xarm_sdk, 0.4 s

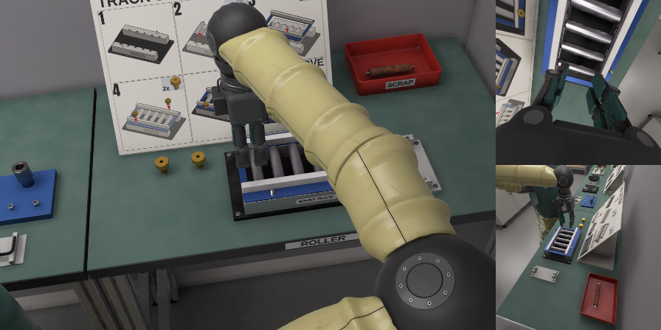R 630 40 952, 0 0 -100, -53 -85 0, 43. Camera 219 -543 1700, 38 55 -74, 77 -63 -7
arm.set_servo_cartesian([629.6, 40.1, 951.8, 180.0, -0.3, -31.8])
arm.set_gripper_position(325)

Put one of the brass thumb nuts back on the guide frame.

arm.set_servo_cartesian([608.1, 92.4, 950.0, 180.0, -0.2, -31.3])
arm.set_gripper_position(363)
